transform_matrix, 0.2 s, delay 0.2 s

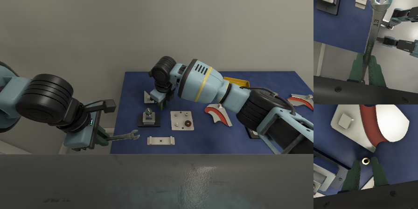R 491 -27 26, 0 0 -100, 75 -66 0, 23. L 278 160 143, 1 -21 -98, -100 -7 0, 12. Base. Head 0 54. Camera 115 0 551, 59 0 -81, 0 -100 0
right matrix: 0.657 0.754 -0.001 0.491 0.754 -0.657 -0.004 -0.027 -0.004 0.002 -1.000 0.026; gripper: 0.023
left matrix: 0.066 -0.998 0.015 0.278 -0.976 -0.067 -0.205 0.160 0.206 -0.001 -0.979 0.143; gripper: 0.012
base: 0.000 0.000 0.000
head: 0.000 0.944

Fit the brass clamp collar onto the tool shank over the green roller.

right matrix: 0.656 0.754 0.000 0.492 0.754 -0.656 -0.004 -0.027 -0.003 0.002 -1.000 0.018
left matrix: 0.066 -0.998 0.015 0.278 -0.976 -0.067 -0.206 0.160 0.206 -0.001 -0.978 0.143; gripper: 0.000
head: 0.000 0.943
